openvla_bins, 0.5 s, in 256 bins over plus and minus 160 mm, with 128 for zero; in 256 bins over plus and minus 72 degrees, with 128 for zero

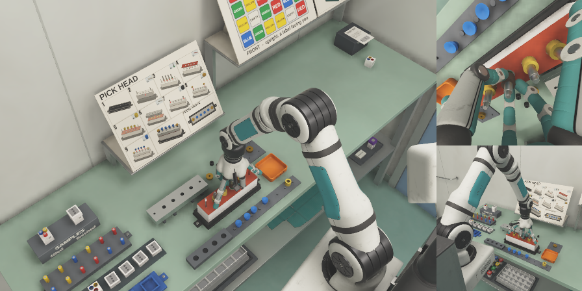R 47 129 1588, 0 63 78, -67 -58 47, 16, tips 0 -16 145, 105 -34 136, 9 12 146, -10 14 146, -101 -33 139. Camera 1409, 0 -63 -78

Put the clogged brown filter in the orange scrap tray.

129 83 74 128 128 128 2 128 128 128 122 130 131 128 128 128 127 128 128 128 128 129
